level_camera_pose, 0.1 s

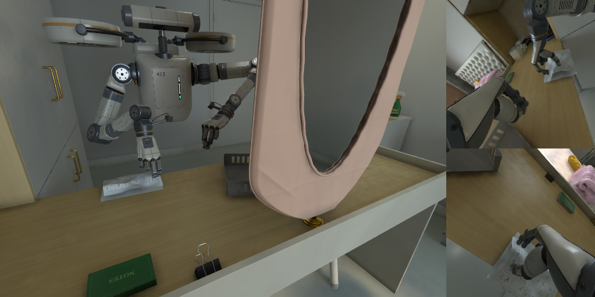R -266 380 744, -14 96 25, 48 28 -83, 44, tips 15 17 125, 24 76 126, 6 76 125, -10 40 66, -21 39 59. L -61 298 797, -18 96 -24, 56 30 77, 0, tips 14 -40 123, 24 -47 125, 6 -49 124, -10 -42 60, -21 -40 54. Camera 438, 1 36 93, 100 -2 0
R434595436486596525548528417044t500500500i500500500m500500500r500500500l500500500 L485575449482596476556530577000t500500500i500500500m500500500r500500500l500500500

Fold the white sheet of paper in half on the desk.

R434598436482593533547537420044m500499500 Lt500497500i501497500m500501500
